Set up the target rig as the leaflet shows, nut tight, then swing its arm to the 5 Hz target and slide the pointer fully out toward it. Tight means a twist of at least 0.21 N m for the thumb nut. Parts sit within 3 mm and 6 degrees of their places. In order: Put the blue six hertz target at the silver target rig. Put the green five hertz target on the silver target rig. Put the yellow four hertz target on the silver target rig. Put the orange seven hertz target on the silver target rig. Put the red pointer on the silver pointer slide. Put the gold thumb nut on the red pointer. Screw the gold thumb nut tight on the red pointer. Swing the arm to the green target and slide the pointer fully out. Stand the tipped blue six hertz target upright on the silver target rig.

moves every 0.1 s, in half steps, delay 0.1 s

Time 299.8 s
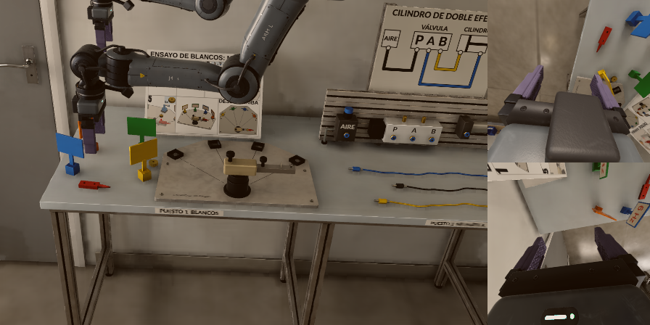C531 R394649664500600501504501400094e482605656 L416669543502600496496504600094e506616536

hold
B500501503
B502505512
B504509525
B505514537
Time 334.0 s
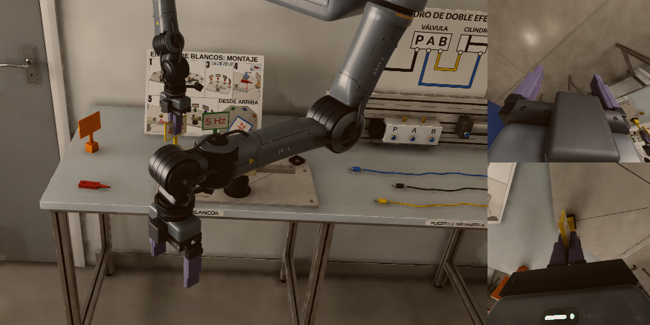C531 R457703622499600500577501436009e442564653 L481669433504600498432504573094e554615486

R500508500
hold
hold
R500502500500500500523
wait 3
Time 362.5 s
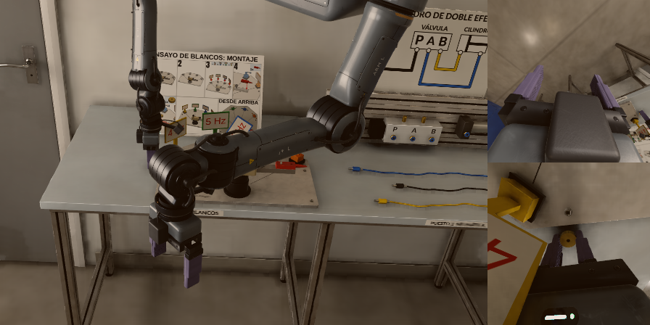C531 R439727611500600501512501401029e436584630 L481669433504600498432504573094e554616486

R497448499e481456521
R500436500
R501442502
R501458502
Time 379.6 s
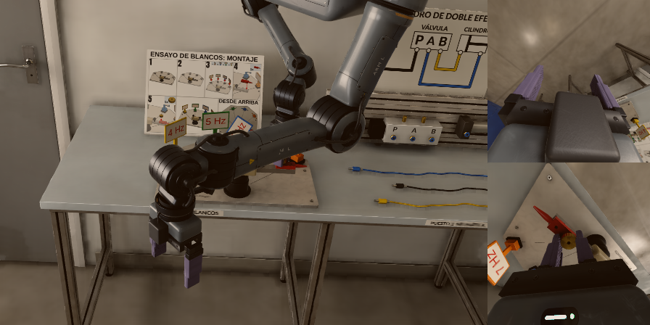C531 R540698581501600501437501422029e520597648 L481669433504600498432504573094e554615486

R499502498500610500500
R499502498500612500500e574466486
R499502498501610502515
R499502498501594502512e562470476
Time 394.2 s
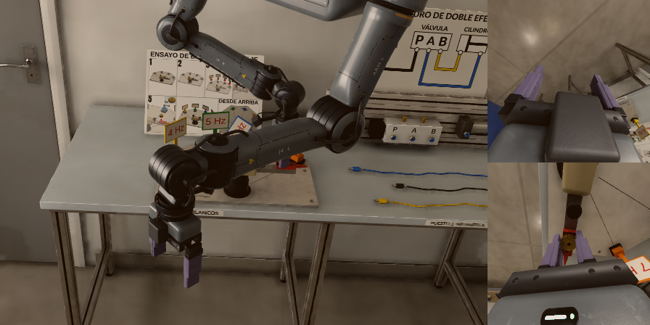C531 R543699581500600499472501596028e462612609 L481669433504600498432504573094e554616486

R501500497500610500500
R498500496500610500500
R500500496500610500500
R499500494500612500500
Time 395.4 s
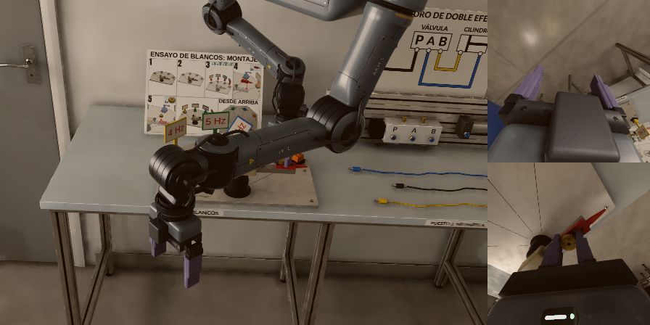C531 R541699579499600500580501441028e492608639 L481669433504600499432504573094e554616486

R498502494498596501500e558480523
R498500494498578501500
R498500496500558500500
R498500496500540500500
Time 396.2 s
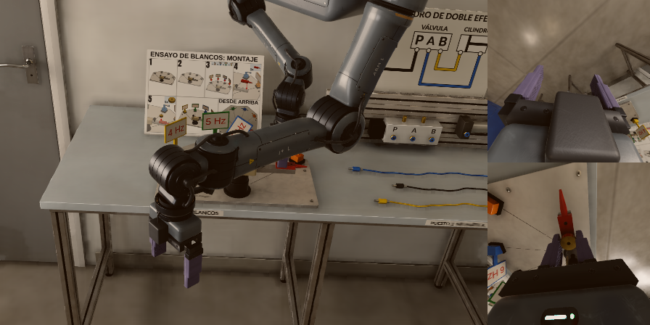C531 R540699580500600501504501400029e508602646 L481669433504600498432504573094e554616486

R501500497500532500500
R501500497500536500500
R501500497500538500500
R501500497498538501500e519490505
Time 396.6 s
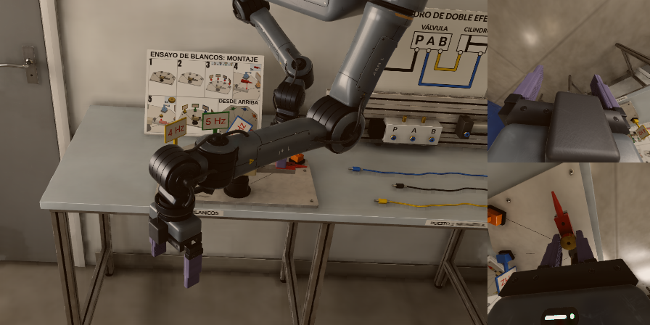C531 R540699581500600501486501401029e512601647 L481669433504600498432504573094e554616486

R501500497498536501500
R501500497500522500500
R503500497500508500500
hold
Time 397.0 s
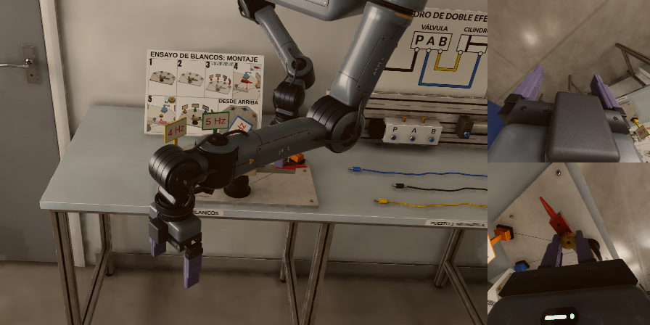C531 R540699581500600502463501407029e516599647 L481669433504600498432504573094e554615486

hold
hold
R503500497498514501500
R503500497498524501500
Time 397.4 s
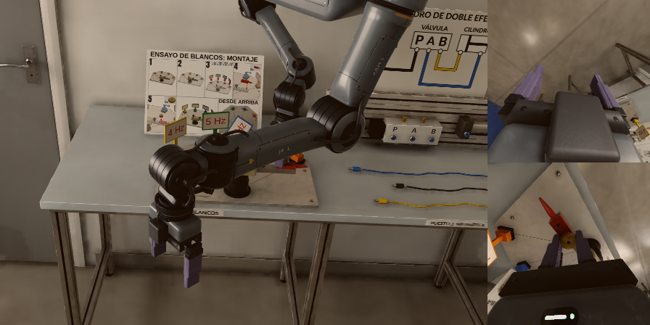C531 R540699581500600502462502407028e516599647 L481669433504600498432504573094e554615486

R503500497499518498500
hold
hold
R500500496498502501516
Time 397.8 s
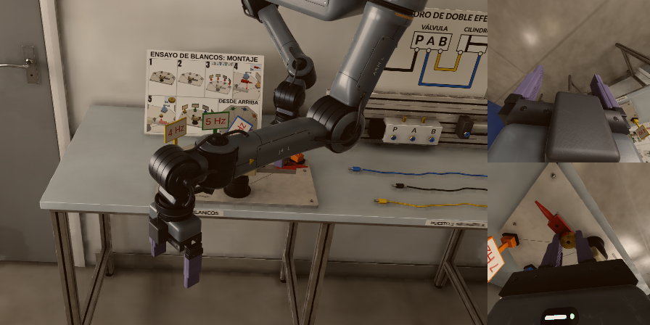C531 R540699581500600501452501412028e518598648 L481669433504600498432504573094e554615486

hold
hold
hold
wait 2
R501500502500496500500
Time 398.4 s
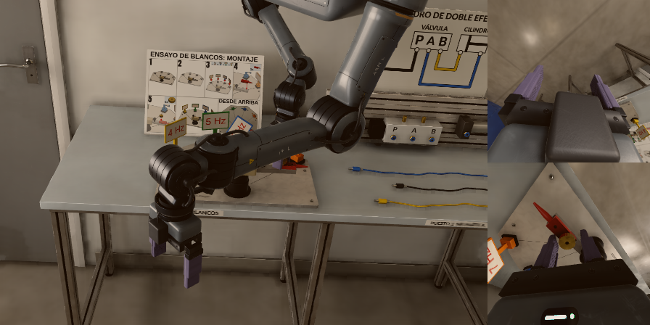C531 R540699581500600501451501413044e519598648 L481669433504600498432504573094e554615486

R503500501500480500500
R500500500500462500500
R500500500502446499500e460518493
R498498501500436500500
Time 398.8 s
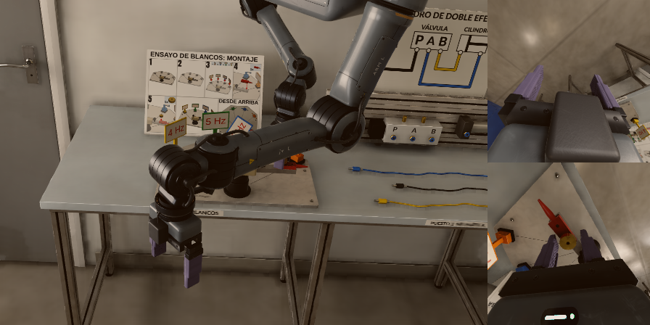C531 R540699581500600501465500406044e516599647 L481669433504600498432504573094e554615486

R496498500500450500500
R492500501500470500500
R471502499500486500500
R449506498500496500460
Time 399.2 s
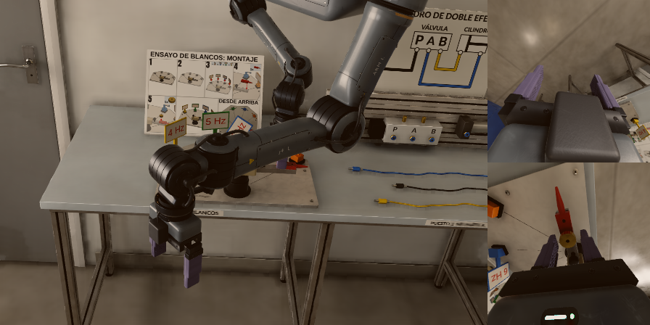C531 R539699580500600501499501400044e509602646 L481669433504600498432504573094e554615486

R440506497500500500460
R448504496500500500460
R469502498
hold
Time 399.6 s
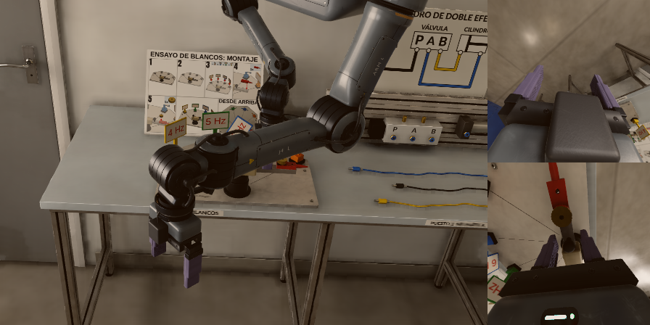C531 R528700580499600501503501400044e503600649 L481669433504600498432504573094e554615486

R500500500500500500467
hold
hold
hold
R501500508500484500500e479500502
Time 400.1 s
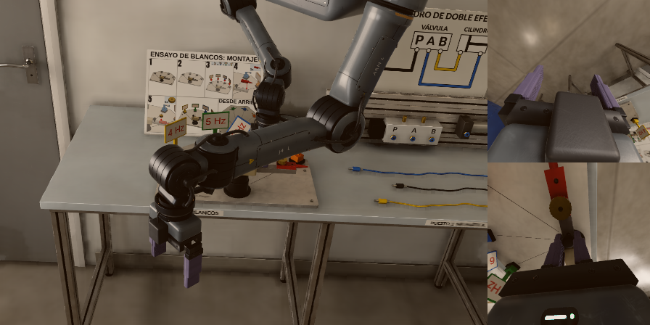C531 R526700580499600501503501400021e502600649 L481669433504600498432504573094e554615486

R500500520500464500500
R495500530500448500500
R490500537500438500500
R483500537500434500500
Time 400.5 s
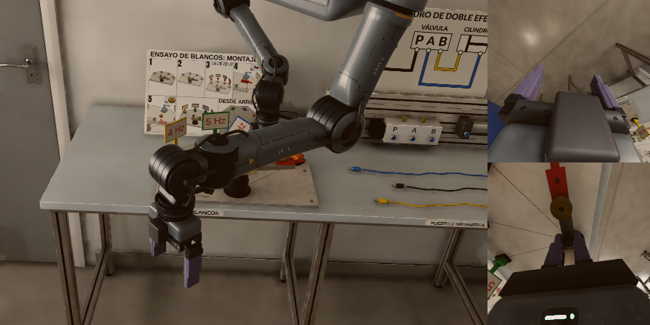C531 R526700583499600501527501404021e495599651 L481669433504600498432504573094e554615486

R479500537500432500500
R473498533502434499500
R469498530502434499500e437484501
R464498524500434500500e438484496
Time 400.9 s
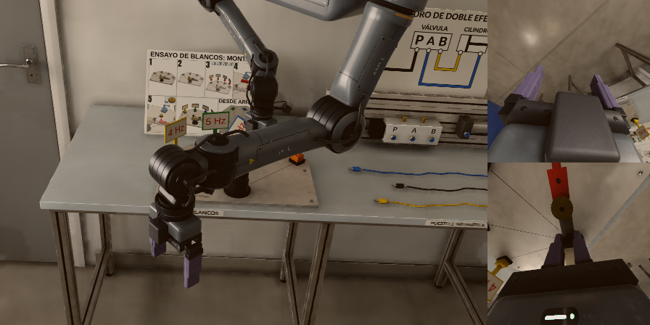C531 R523700590499600500567501426021e483596653 L481669433504600498432504573094e554615486

R460500519500434500500e444482496
R458498514500436500500e447484494
R457498505501436502500
R454498500499434503500
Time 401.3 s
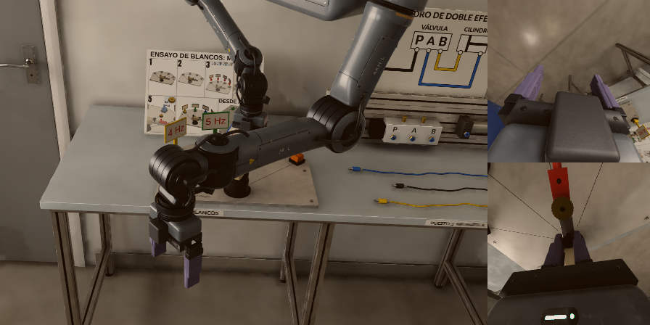C531 R515700595500600500597500476021e469592652 L481669433504600498432504573094e554616486

R457498496498436501500
R464498496500448500500
R471498499500464500500
R476498521501482502500
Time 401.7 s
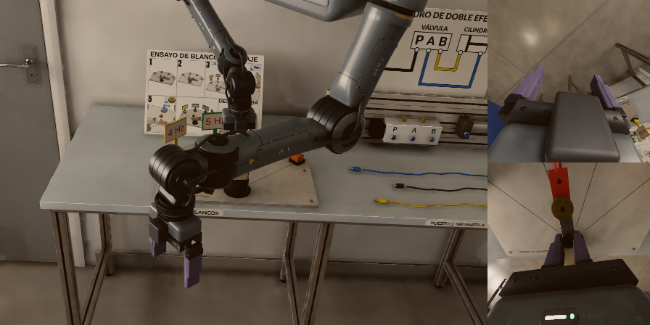C531 R508700595500600500597500523021e461589650 L481669433504600498432504573094e554616486

R478498544
R477498553
R478498551
R480500541500502500500
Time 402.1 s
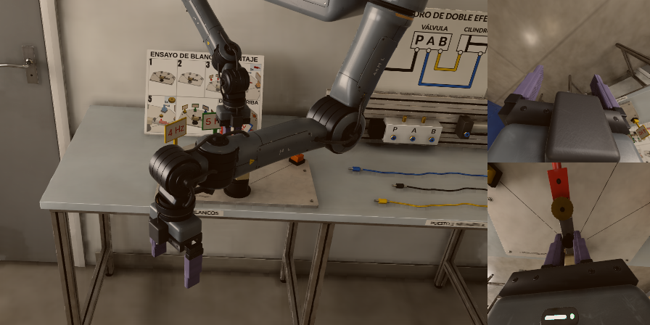C531 R504700601500600500595500532021e457584652 L481669433504600498432504573094e554616486

R485500530
R490500517
hold
hold
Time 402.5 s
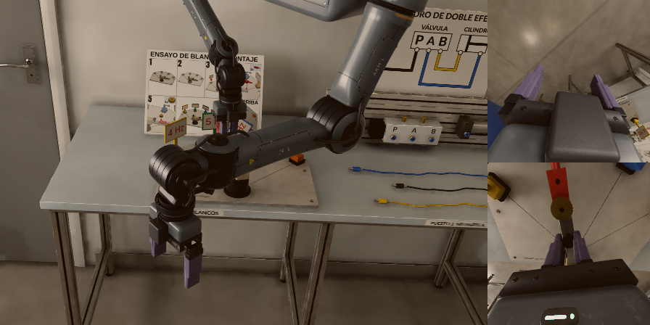C531 R502700609500600499595500532021e455580654 L481669432504600498432504573094e554616486

hold
R496500506501502502525
hold
hold
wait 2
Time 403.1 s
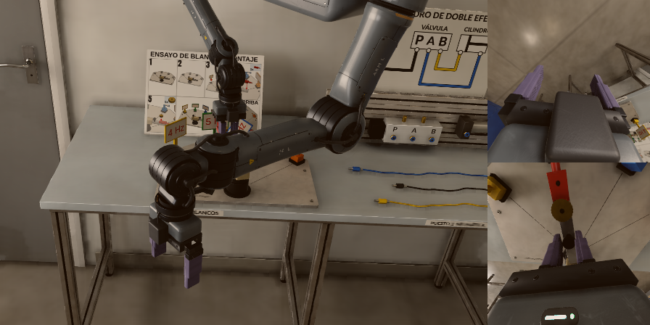C531 R501700609500600499595501532034e455580654 L481669433504600498432504573094e554616486

hold
R499490498
R501472497
R501448497
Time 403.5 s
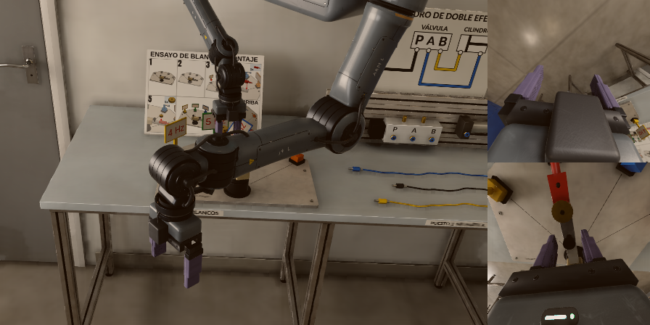C531 R501699609499600499595501532046e455579655 L481669433504600498432504573094e554616486

R502424495
R503414488
R508416477
R509428475
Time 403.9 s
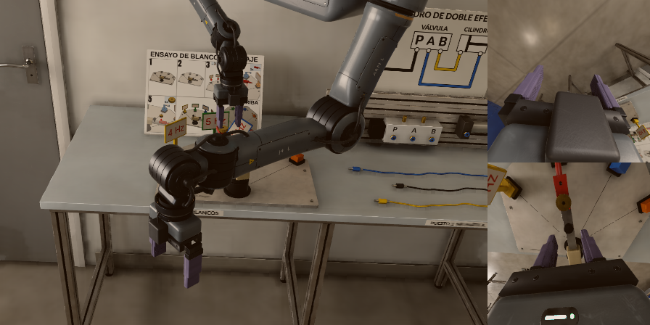C531 R502684608500600499595501532046e452571657 L481669433504600498432504573094e554616486

R507444480
R503466488
R501486493
hold
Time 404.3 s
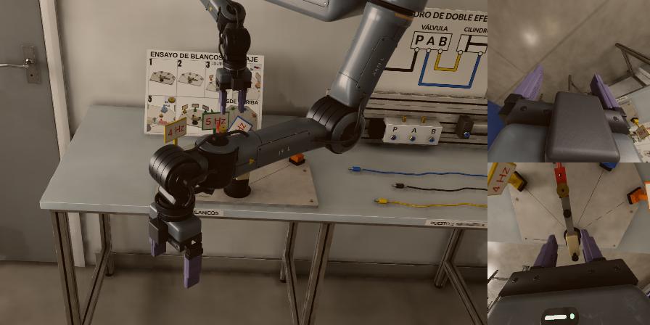C531 R503671603500600499595501532046e451568658 L481669433504600498432504573094e554616486

R500500500
hold
R503502518497494499480
R513502551493480494500
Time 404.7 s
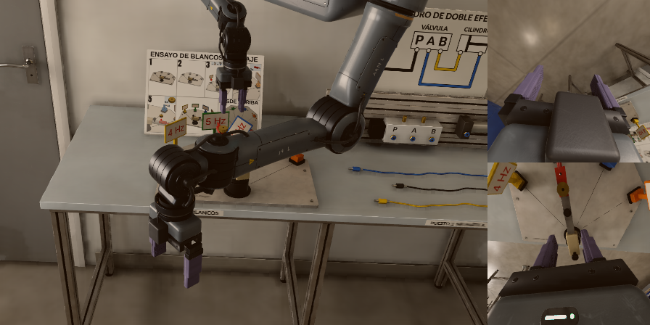C531 R503671604500600499595501532046e451568659 L481669433504600498432504573094e554616486

R521506585490464487500
R527512610486448482500
R529518614482442479500
R529522605481440480500
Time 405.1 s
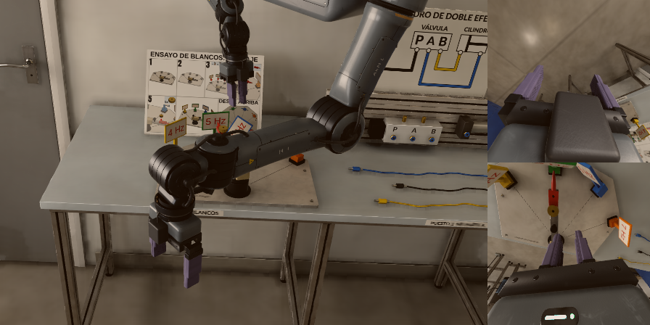C531 R509673624511599492580496560026e447557660 L481669433504600498432504573094e554616486

R525530589481440480500
R521536574482440479500
R517542556484442478500
R513550540485448480500
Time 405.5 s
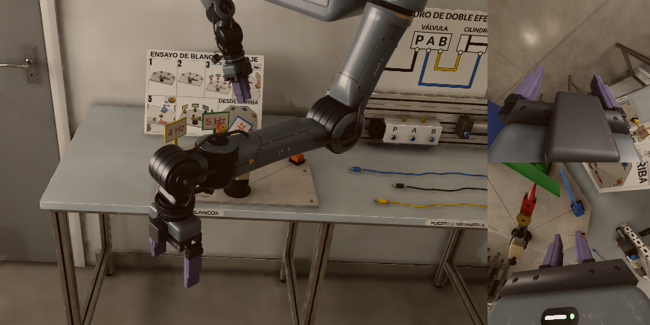C531 R514678641529595487549497587026e446554660 L481669433504600498432504573094e554616486

R509550527488462488500
R503544512
R502530504
R498514501502500499500
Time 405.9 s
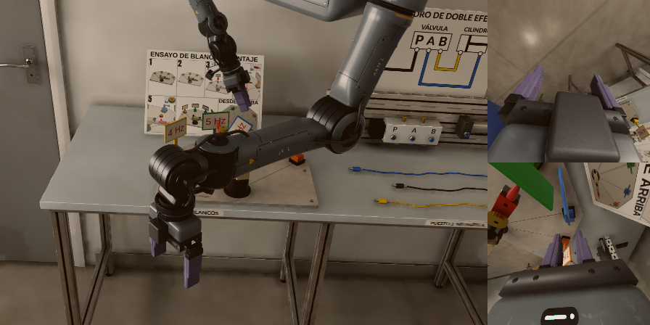C531 R516689648541591489523501597026e448561660 L481669433504600498432504573094e554616486

hold
hold
hold
R498518501
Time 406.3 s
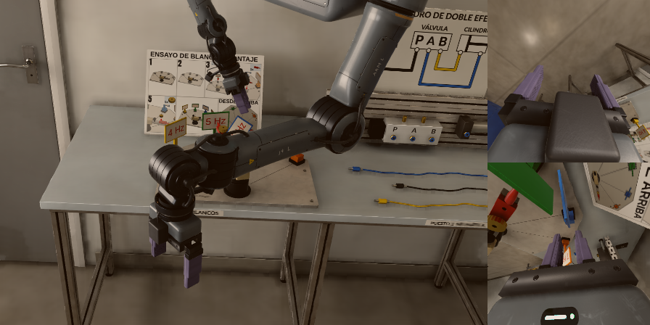C531 R516690648541590490523501597026e448562659 L481669433504600498432504573094e554616486

R496538502
R496546502e511538489
R495544504
R494536502
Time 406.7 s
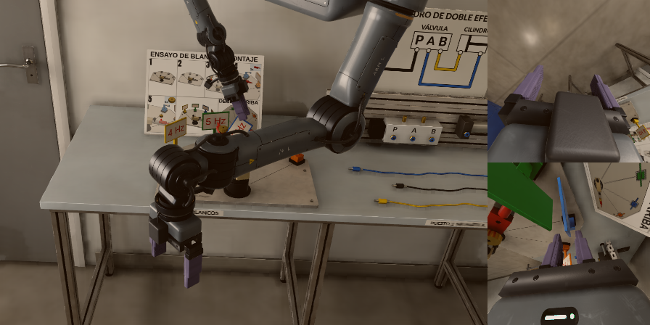C531 R516697649542590489523501597026e450567658 L481669433504600498432504573094e554616486

R496524502501500502481
R498514501
R498508501502500499474
hold
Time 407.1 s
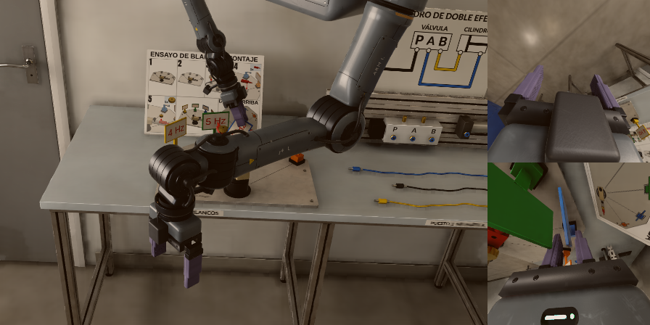C531 R515703649541591490523501597024e452572657 L481669433504600498432504573094e554615486

R500502500500500500500
hold
R502498499
R502490499
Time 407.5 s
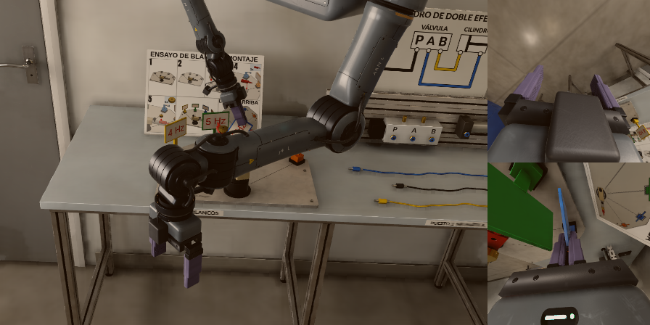C531 R515703649541591490523500597008e452572657 L481669433504600498432504573094e554615486

R504480500501500502500
R511468500503500512500
R518458497504500524500
R525456494506500534500
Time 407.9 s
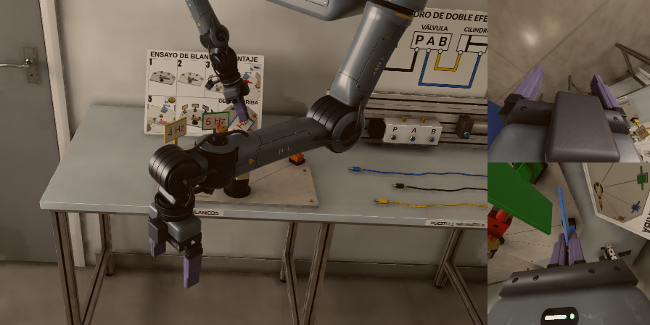C531 R517698649535593491523500597008e451569658 L481669433504600498432504573094e554615486

R529458492509500542500
R531464491509502546500
R532472493510502550500
R533482497512500549500
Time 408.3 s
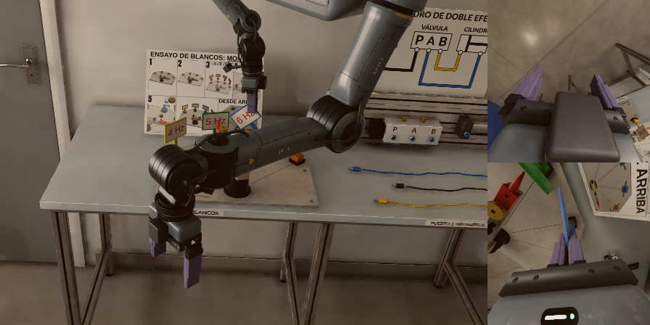C531 R522691647509600497523501597008e459571662 L481669433504600498432504573094e554615486

R533490497511500547500
R531498496510500544500
R529504492508502540500e639540495
R526508489507502536500e660504504
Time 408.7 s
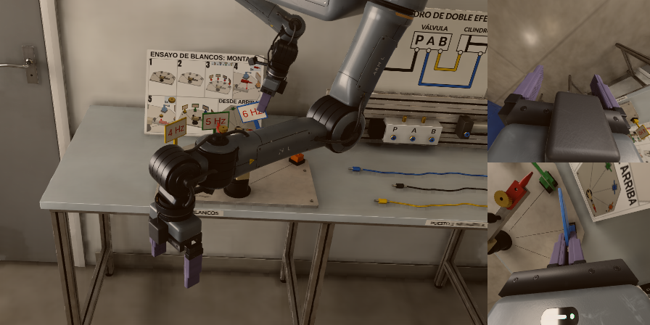C531 R529689646475597505523501597008e484585662 L481669433504600498432504573094e554615486

R527510493510500539500e685482495
R527512497511500541500e689480470
R525510498510500535500e653490450
R520508500508500525500e604498449
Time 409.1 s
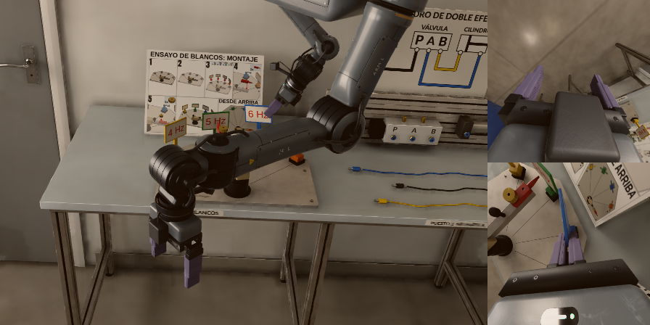C531 R535692644446583513524501597008e521584660 L481669433504600498432504573094e554616486

R509504501504500514500e554502468
Re517500488
hold
hold
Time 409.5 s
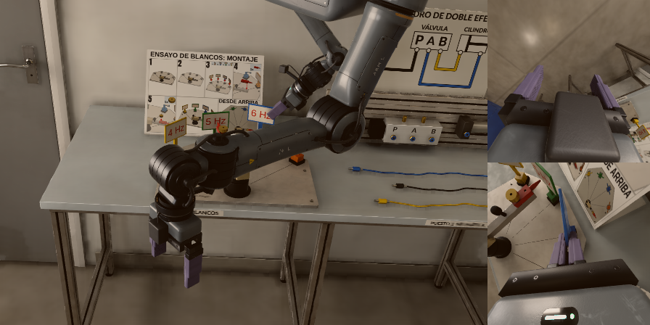C531 R536693644439578515524500597008e535583652 L481669433504600498432504573094e554616486

R501514497e510502493
R499526498e518504486
R499528498e514510481
R499526498
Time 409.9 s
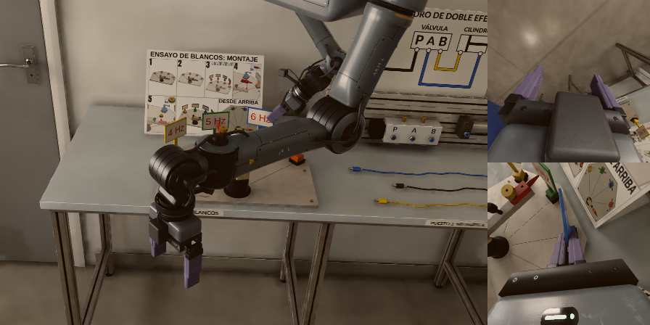C531 R536697644439578515524500597008e537584651 L481669433504600498432504573094e554616486

R502524499
R503518501
R503512501
R500506500
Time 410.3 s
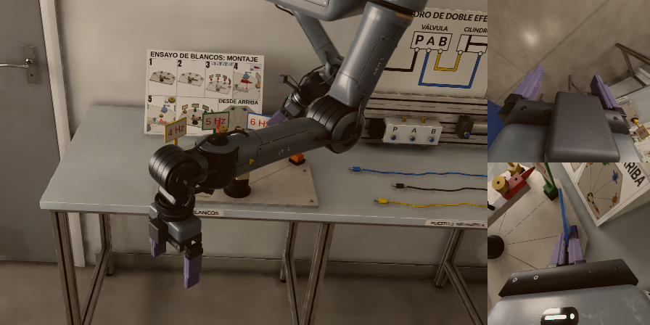C531 R536701644439578515524501597008e539587646 L481669433504600498432504573094e554616486

hold
hold
R500504500499500498520
hold
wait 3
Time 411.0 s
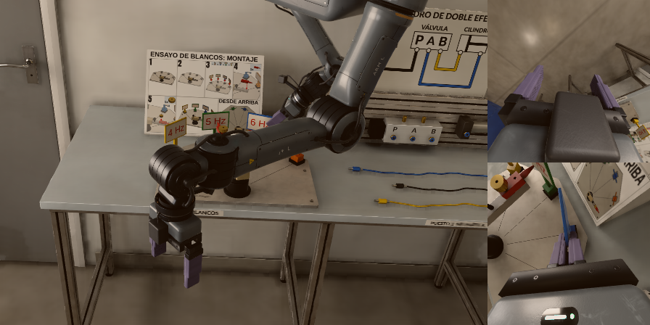C531 R537702644439578515524500597008e539587646 L481669433504600498432504573094e554616486

hold
hold
hold
R500488500
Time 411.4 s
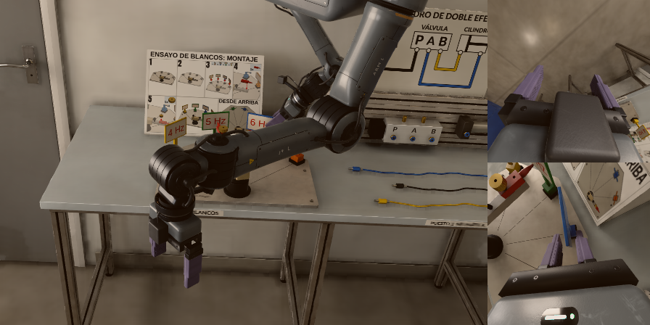C531 R537702644439578515524500597028e539587646 L481669433504600498432504573094e554616486

R500470500
R500454500498500496500
R502438499498500490500
R504428500496500480500
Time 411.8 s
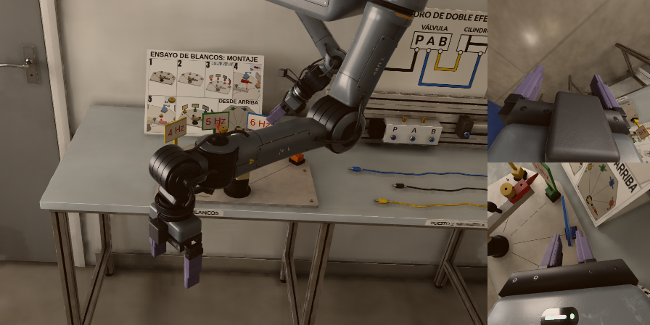C531 R537695644441580514524500597028e537583651 L481669433504600498432504573094e554616486

R506420499493498473500
R506428498491498469500e404448567
R506448499491500469500e397470548
R504470498494500476500e423482528
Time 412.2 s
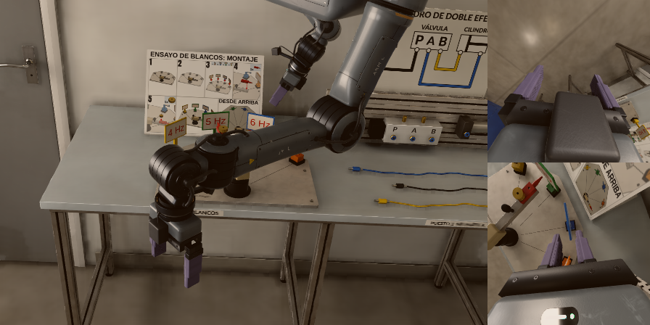C531 R538678643460591510524500597028e522570667 L481669433504600498432504573094e554615486

R504486498497500488500
R502498499
hold
hold
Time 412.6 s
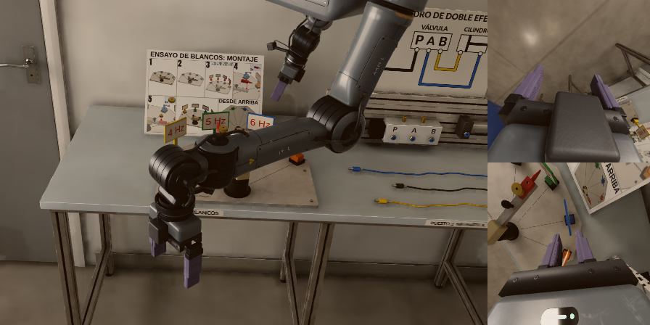C531 R539675643467594508524500597028e512567671 L481669433504600498432504573094e554615486

hold
R472500475497516497516
R443500448492532492500
R419506428488548488500e420518501
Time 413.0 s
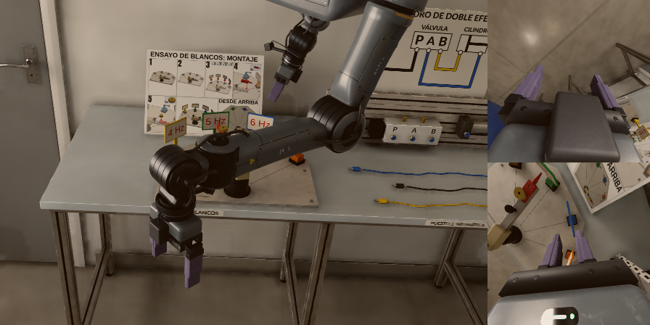C531 R537675641469595508529501596028e510567672 L481669433504600498432504573094e554615486

R414510421484558483500e389530490
R416516420482564484500e374528484
R426522429484564483500e373514478
R441528443486558482500
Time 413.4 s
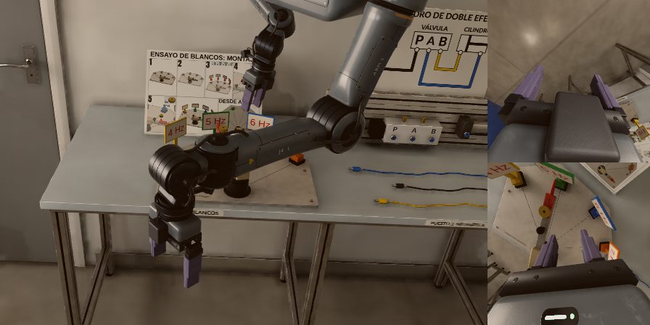C531 R517678622484599507570506571044e489572670 L481669433504600498432504573094e554616486

R450530454487554484500
R460536463487548486500
R466546467488540488500
R475546476494528492500
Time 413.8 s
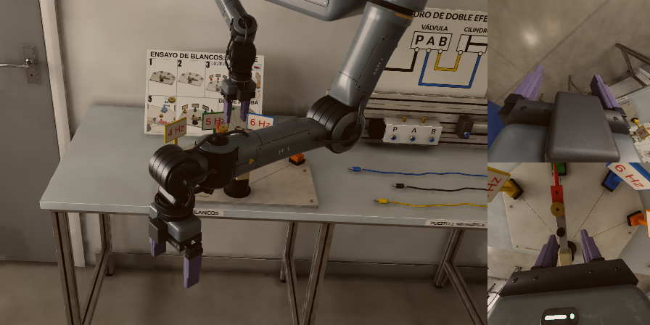C531 R505685612496600501592503539044e470570667 L481669433504600498432504573094e554616486

R485540485
R495542493
R497548499499500498486
R500542500
